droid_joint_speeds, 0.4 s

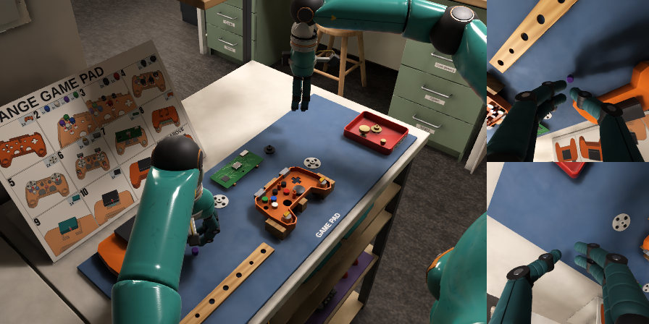R joints 126 64 -93 66 -72 90 79, 629 -285 102, 0 0 -100, -61 79 0, 19, tips 0 -19 146, 12 18 147, -12 17 147. L joints 102 65 -58 98 -88 89 106, 560 163 63, 11 -16 -98, 66 75 -5, 4, tips 0 11 146, 12 -10 147, -12 -10 146. Torso joints 381. Base. Camera 147 525 720, 47 -58 -66, -78 -63 0

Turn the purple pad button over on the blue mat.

[0.00, 0.00, 0.00, 0.00, 0.00, 0.00, 0.00, 0.84, 0.000, 0.000, 0.000, 0.000, 0.000, 0.000, 0.000, 0.000, 0.000, -0.04, -0.01, -0.01, -0.02, -0.03, -0.04, -0.02, 0.97, 0.000, 0.000, 0.000, 0.000, 0.000, 0.000, 0.000, 0.000, 0.000, 0.000, 0.000, 0.000, 0.000]
